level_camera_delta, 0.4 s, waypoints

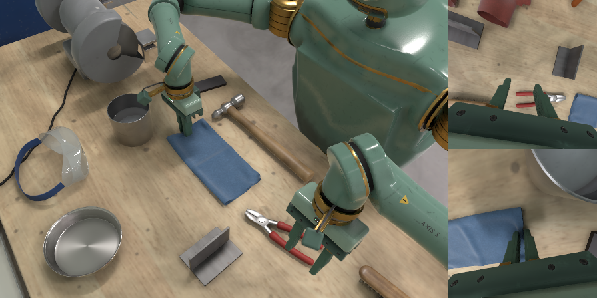R -97 734 662, 4 100 -7, -60 8 79, 9. L 133 617 275, -21 96 -16, -65 -2 76, 45. Camera 747, 0 78 63, 100 0 0

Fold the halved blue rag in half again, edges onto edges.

R506502492499499500492 L500500499
